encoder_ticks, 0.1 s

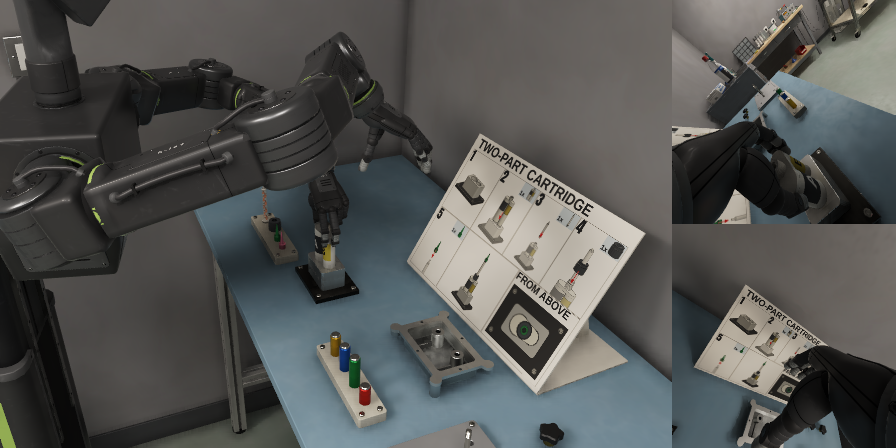R joints 111 14 -96 93 -106 81 -98, 544 39 306, 0 0 -100, 100 0 0, 81, tips 13 -10 103, 18 89 104, 3 89 105, -11 90 102, -24 88 86. L joints 67 63 -79 116 94 -51 -32, 440 155 112, 2 -2 -100, -23 97 -3, 50, tips 13 -6 104, 21 -66 105, 5 -71 105, -8 -36 47, -18 -35 43. Torso joints 738. Camera 329 -943 772, 11 86 -50, 99 -12 0
3315,2202,951,3105,843,2970,928,81,13,-10,103,18,89,104,3,89,105,-11,90,102,-24,88,86,2806,2760,1148,3366,3121,1470,1688,50,13,-6,104,21,-66,105,5,-71,105,-8,-36,47,-18,-35,43,738

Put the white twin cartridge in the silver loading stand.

3316,2202,951,3106,843,2970,928,81,13,-10,103,18,89,104,3,89,105,-11,90,102,-24,88,86,2805,2761,1148,3367,3122,1472,1687,28,13,-17,104,19,-61,105,6,-64,104,-8,-35,47,-18,-34,44,738
